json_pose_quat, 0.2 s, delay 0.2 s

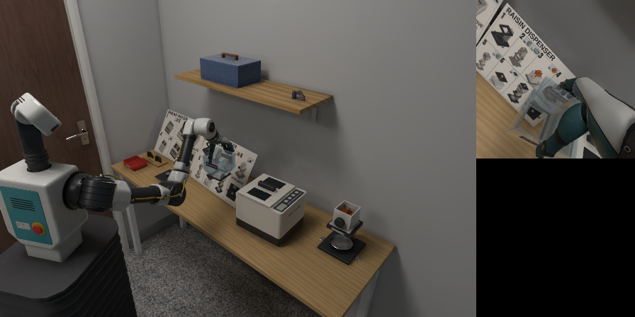R 618 -402 1062, 2 0 -100, 93 -36 2, 96, tips 15 -17 120, 21 110 122, 4 106 125, -12 105 122, -28 104 102. Base. Camera -713 -827 1804, 85 21 -48, 24 -97 0
{"arm": {"position": [0.618, -0.402, 1.062], "rotation": [0.006, 0.826, 0.564, 0.008], "gripper": 0.096, "thumb": [0.015, -0.017, 0.120], "index": [0.021, 0.110, 0.122], "middle": [0.004, 0.106, 0.125], "ring": [-0.012, 0.105, 0.122], "little": [-0.028, 0.104, 0.102]}, "base": [0.000, 0.000, 0.000]}

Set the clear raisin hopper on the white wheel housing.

{"arm": {"position": [0.606, -0.471, 1.122], "rotation": [0.006, 0.795, 0.607, 0.010], "gripper": 0.095, "thumb": [0.012, 0.001, 0.124], "index": [0.021, 0.087, 0.128], "middle": [0.005, 0.096, 0.126], "ring": [-0.012, 0.098, 0.124], "little": [-0.028, 0.099, 0.105]}}
